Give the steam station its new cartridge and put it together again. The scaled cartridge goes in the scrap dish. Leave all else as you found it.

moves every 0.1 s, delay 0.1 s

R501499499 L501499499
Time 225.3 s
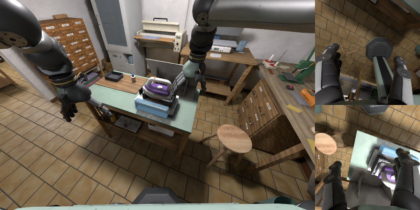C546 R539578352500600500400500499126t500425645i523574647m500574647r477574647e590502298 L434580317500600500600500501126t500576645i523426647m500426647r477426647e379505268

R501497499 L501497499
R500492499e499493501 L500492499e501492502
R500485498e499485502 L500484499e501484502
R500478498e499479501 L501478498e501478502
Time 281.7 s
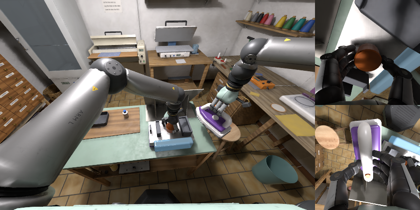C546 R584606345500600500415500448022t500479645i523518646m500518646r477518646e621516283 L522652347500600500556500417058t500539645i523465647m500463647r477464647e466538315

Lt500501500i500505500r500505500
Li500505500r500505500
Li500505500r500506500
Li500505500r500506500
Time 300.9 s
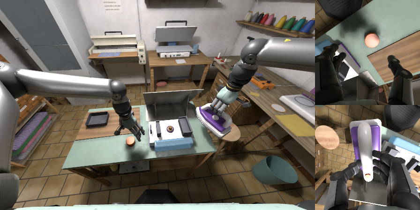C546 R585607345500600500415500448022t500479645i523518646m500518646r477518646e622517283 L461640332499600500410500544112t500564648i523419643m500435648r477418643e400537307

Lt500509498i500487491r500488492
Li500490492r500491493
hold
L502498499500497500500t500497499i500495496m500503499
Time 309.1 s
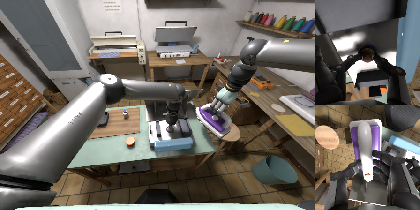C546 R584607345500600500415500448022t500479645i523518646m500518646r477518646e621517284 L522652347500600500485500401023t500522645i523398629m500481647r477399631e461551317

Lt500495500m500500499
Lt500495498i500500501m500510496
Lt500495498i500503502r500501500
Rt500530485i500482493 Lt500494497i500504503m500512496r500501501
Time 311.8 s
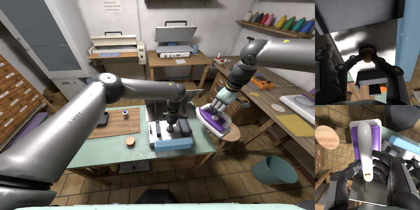C546 R584607345500600500415500448022t500479645i523518646m500518646r477518646e621517284 L522651347500600500484500401015t500518644i523415642m500485646r477415642e460550317

L499495498t500476488i500502501m500536479r500503501
L499496498t500475488i500502501m500537478r500503501
Lt500475487m500538477r500502501
Lt500474487i500502501m500539476r500501501
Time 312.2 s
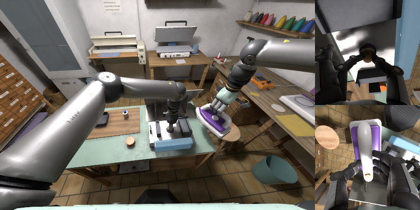C546 R584607345500600500415500448022t500479645i523518646m500518646r477518646e621517284 L522649347500600500485500401015t500517644i523417643m500485646r477418643e460550317

Lt500473486i500502501m500540475r500502501
Li500502501m500541474
L498494498t500472485i500502501m500542473r500502501
L499488498
L499483498
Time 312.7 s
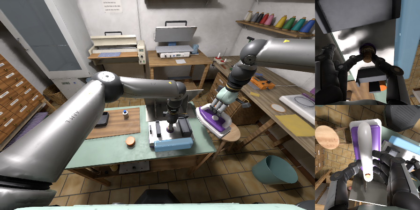C546 R584607345500600500415500448022t500479645i523518646m500518646r477518646e621517283 L522648347500600500485500401015t500517644i523420644m500485646r477420644e460549317

L499481498i500502501r500502501
L498481499
L498483498
L499482498
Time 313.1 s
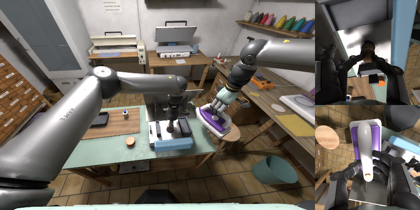C546 R584607345500600500415500448022t500479645i523518646m500518646r477518646e621517284 L522641347500600500485500401015t500517644i523422645m500485646r477422645e459545317

L499482498
L498480498e503486497
L497476498e500483497
L489473498e493477497
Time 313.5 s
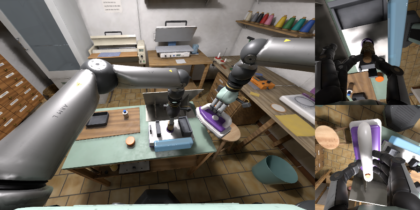C546 R584607345500600500415500448022t500479645i523518646m500518646r477518646e621517283 L522631347500600500484500401015t500517644i523422645m500485646r477422645e458537316

L477471498e481475498
L466475498e471480499
L461482498e468480497
L458489499e468482496
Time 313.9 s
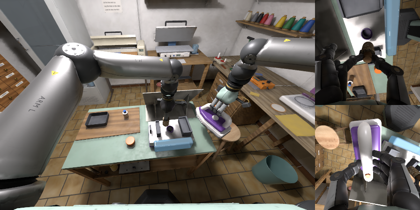C546 R584607345500600500415500448022t500479645i523518646m500518646r477518646e621517284 L512622347500600500484500401015t500517644i523422645m500485646r477422645e449530316

L457495500e465489496
L456498501500499500500e465496497
L456499502500498500500e466499496
L455499504500497500500
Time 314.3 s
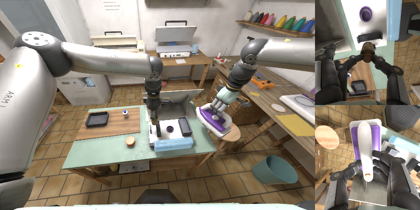C546 R584607345500600500415500448022t500479645i523518646m500518646r477518646e622517283 L491620348500600500486500401015t500517644i523422645m500485646r477422645e429524313

L456499505499497500500
L456499506500497501500
L457499506500498501500
L457499505500498500500e474499491
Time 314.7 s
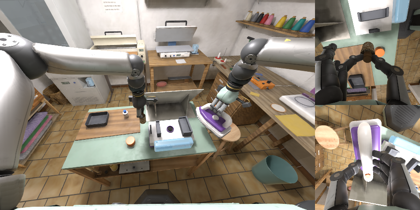C546 R585607345500600500415500448022t500479645i523518646m500518646r477518646e622517283 L475620350499600500490500401015t500517644i523422645m500485646r477422645e419524311

L458498505500497500500e476498490
L457498506500497500500e477500490
L456499507500497500500e477502490
L456500507e479502490
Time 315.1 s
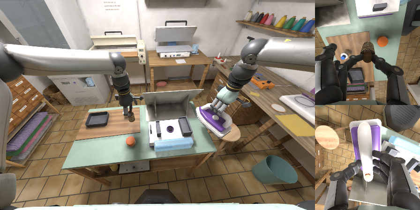C546 R585607345500600500415500448022t500479645i523518646m500518646r477518646e622517283 L457620354500600499494499400015t500517644i523422645m500485646r477422645e406524306

L457500509501498500500e482503491
L459500510501497500500e486504493
L458501510500497501500e488504494
L460502510500498501500e491503495
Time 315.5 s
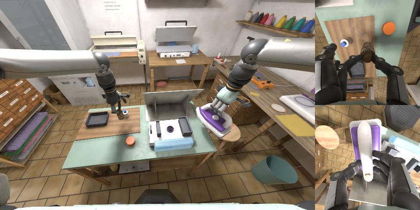C546 R585607345500600500415500448022t500479645i523518646m500518646r477518646e622517283 L439621358500600500497500400015t500517644i523422645m500485646r477422645e397525301

L459504511500498500500
L459504512500497500500
L459506511500497500500
L460506511501497500500
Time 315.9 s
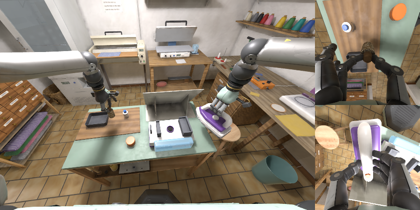C546 R585606345500600500415500448022t500479645i523518646m500518646r477518646e622517283 L421623364500600499501499400015t500517644i523422645m500485646r477422645e393527299

L460507512501497501500
L460508511501497501500
L461509511500497500500
L462512511500497500500
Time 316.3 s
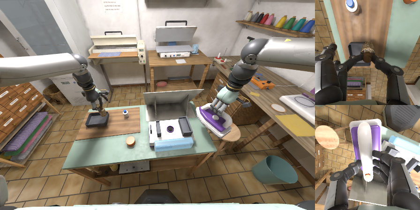C546 R585606345500600500415500448022t500479645i523518646m500518646r477518646e622517283 L401627370500600500506500400015t500517644i523422645m500485646r477422645e391532299

L464516510501498500500
L467522508501498501500
L472529506501497501500e509529512
L482533504e509533511
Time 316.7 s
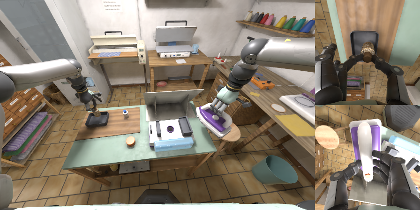C546 R585606345500600500415500448022t500479645i523518646m500518646r477518646e622517283 L388637374499600500510500400015t500517644i523422645m500485646r477422645e393541303

L491533501
L497526499
L499519497500500500500e507519506
L500511498e507515506
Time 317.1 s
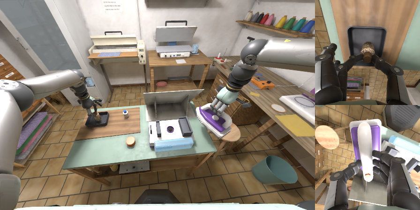C546 R585607345500600500415500448022t500479645i523518646m500518646r477518646e622517283 L385649375499600500510500401015t500517644i523422645m500485646r477422645e394549304

L500504498
hold
hold
hold
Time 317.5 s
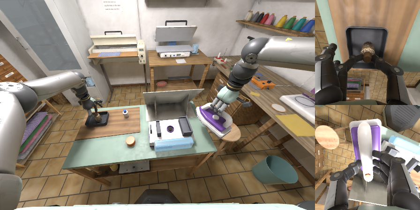C546 R585606345500600500415500448022t500479645i523518646m500518646r477518646e622517283 L385650375499600500511500401015t500517644i523422645m500485646r477422645e394551305

hold
hold
L501499497
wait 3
L500500498
L500502498
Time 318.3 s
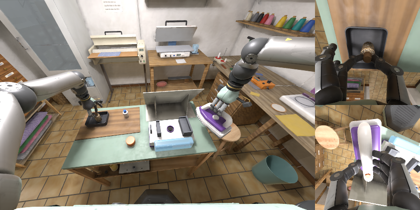C546 R585606345500600500415500448022t500479645i523518646m500518646r477518646e622517283 L385650375499600500511500401015t500517644i523422645m500485646r477422645e394551305

L501503498
L501504498
L500503497
L499501497
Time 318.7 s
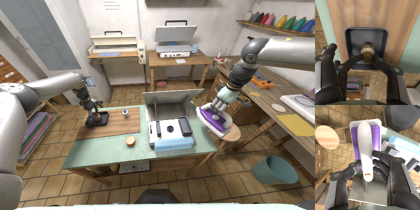C546 R585606345500600500415500448022t500479645i523518646m500518646r477518646e622517283 L385652375499600500510500401015t500517644i523422645m500485646r477422645e395552305

hold
L500499498
hold
hold
L500500498
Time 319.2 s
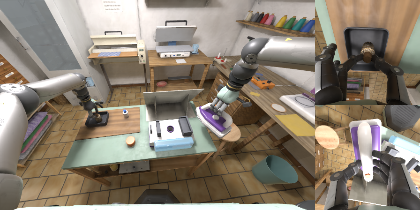C546 R585606345500600500415500448022t500479645i523518646m500518646r477518646e622517283 L385653375499600500511500401015t500517644i523422645m500485646r477422645e395553305

L500501498
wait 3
Lt500485494m500524489
Lt500500501m500501500
L500499498t500501500m500499500
hold
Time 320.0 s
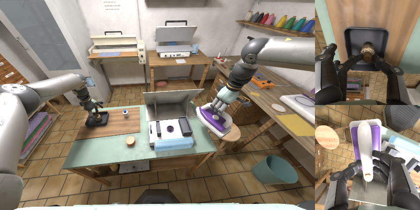C546 R585606345500600500415500448022t500479645i523518646m500518646r477518646e622517283 L385653375499600500511500401017t500518645i523422645m500484647r477422645e395553305

Lt500500499
L500500498t500501499m500500499
Lt500505500i500498499m500496500r500498499
Lt500510500i500487493m500489500r500488493
Lt500513500i500486492m500485500r500483491
Lt500509500i500486492m500490500r500484490
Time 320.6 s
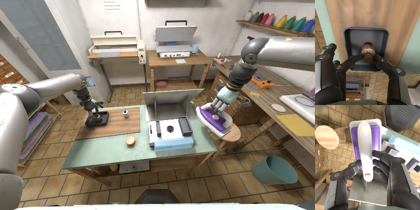C546 R585606345500600500415500448022t500479645i523518646m500518646r477518646e622517283 L385653375499600500510500401026t500523644i523419644m500479646r477420644e395553305

Lt500504500i500487491m500496500r500486490
Lt500501501i500489492r500494495
L500497498i500493494r500496497
L500490498m500501500
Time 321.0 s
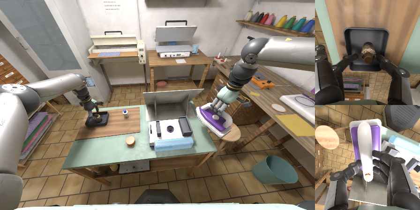C546 R585606345500600500415500448022t500479645i523518646m500518646r477518646e622517283 L385653375499600500511500401044t500531644i523402633m500470646r477403634e395553305

L500481498r500496497
L503473498i500496497r500496496
L509470499i500496496r500496496
L519476502500501500500
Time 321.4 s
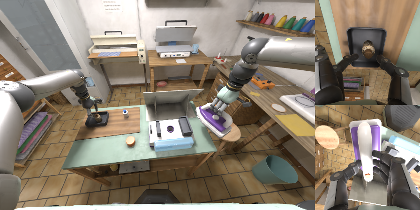C546 R585606345500600500415500448022t500479645i523518646m500518646r477518646e622517283 L386646375499600500511500401043t500531645i523400632m500471646r477401632e394549304

L528483504500503500500i500499499
L533490504500503500500
L534495505500503500500
L534499505500503500500
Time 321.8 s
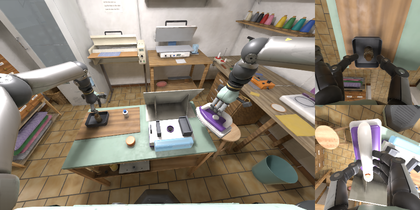C546 R585606345500600500415500448022t500479645i523518646m500518646r477518646e622517283 L397638377499600500508500400043t500531645i523397629m500471646r477401633e396544305

L535499506500502499500e523501513
L534500506500502499500e525499513
L533500506500503500500e524501512
L535500505500503500500
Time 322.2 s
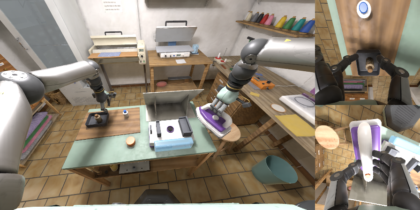C546 R585607345500600500415500448022t500479645i523518646m500518646r477518646e622517283 L413639381500600500503500400043t500531645i523397629m500471646r477401633e405544311

L535500506500503500500
L533503505500503500500
L532506504
L525511503501502500500
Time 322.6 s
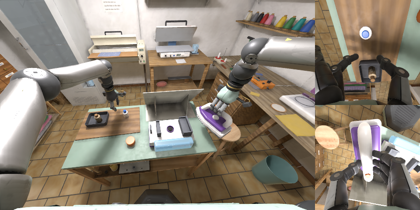C546 R585606345500600500415500448022t500479645i523518646m500518646r477518646e622517283 L427639384499600500499500400043t500531645i523397629m500471646r477401633e413545314

L517516501
L510515500500501499500
L506511499
L502505498
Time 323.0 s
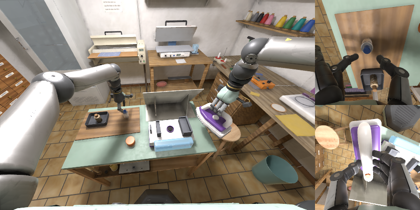C546 R585606345500600500415500448022t500479645i523518646m500518646r477518646e622517283 L436646386500600500497500400043t500531645i523397629m500471646r477401633e420550316

hold
hold
hold
hold
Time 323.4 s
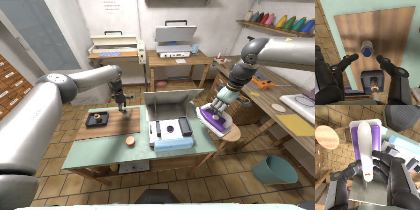C546 R585606345500600500415500448022t500479645i523518646m500518646r477518646e622517283 L436647386500600500497500400043t500531645i523397629m500471646r477401633e421551316

hold
L498499498
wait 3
L499502498t500496500m500503500
L499505498t500495500m500504500
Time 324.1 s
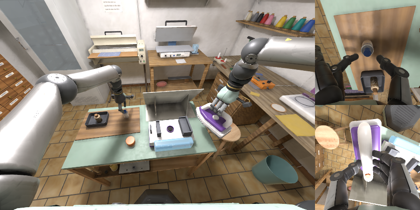C546 R585606345500600500415500448022t500479645i523518646m500518646r477518646e622517283 L436648386500600500497500400042t500531645i523397629m500471646r477401633e421551317

L499508498m500504500
L499509498t500492498i500502502m500510498r500497497
L499509497t500499500i500499500m500501500r500496496
L498508497t500496499i500501500m500504499r500496497
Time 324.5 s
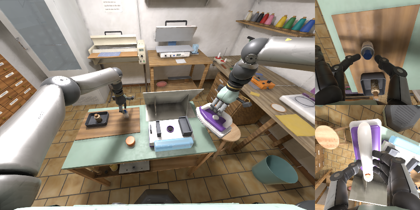C546 R585606345500600500415500448022t500479645i523518646m500518646r477518646e622517283 L436651386500600500497500400030t500525644i523398630m500478646r477402633e422553317

L499506497t500502500i500500499m500497501
L499503497i500499499
L499501498t500502501i500498498r500498498
hold
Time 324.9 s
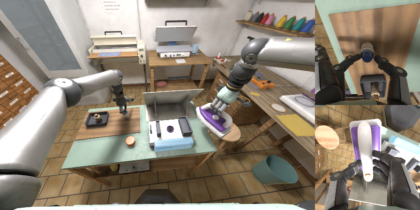C546 R585606345500600500415500448022t500479645i523518646m500518646r477518646e622517283 L436654386500600500497500400032t500526644i523401632m500476646r477398630e422555317

Li500496496
Li500497497
Lt500498500m500501500
Lt500494500i500496497m500504501
hold
Lt500494500m500505500
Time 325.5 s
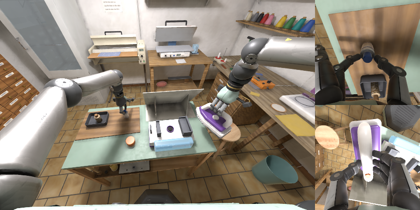C546 R585606345500600500415500448022t500479645i523518646m500518646r477518646e622517283 L436654386500600500497500400029t500524645i523400632m500477647r477397629e422555317

Lt500494500m500506500
Lt500494500m500506500
Lt500494500m500506500
L499499497t500496499i500501500m500506498r500501501
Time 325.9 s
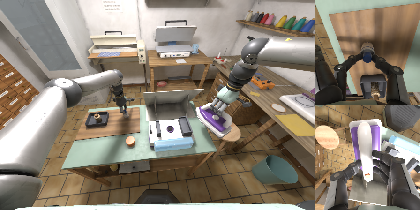C546 R585606345500600500415500448022t500479645i523518646m500518646r477518646e622517283 L436654386500600500497500400019t500518646i523397629m500481648r477397629e422555317

Lt500494497i500504503m500512495r500505504
Lt500493496i500506505m500513494r500506505
Lt500489496i500505504m500516494r500506505
Li500506505r500506505
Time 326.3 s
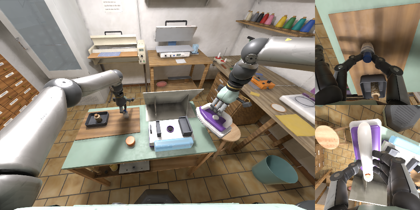C546 R585606345500600500415500448022t500479645i523518646m500518646r477518646e622517283 L436654386500600500497500400017t500518645i523402633m500483647r477403633e422555317

Lt500488496i500506505m500517494r500506505
Lt500488496i500507505m500519493r500507505
Lt500487495i500507504m500520492r500505503
Lt500486495i500506504m500521491
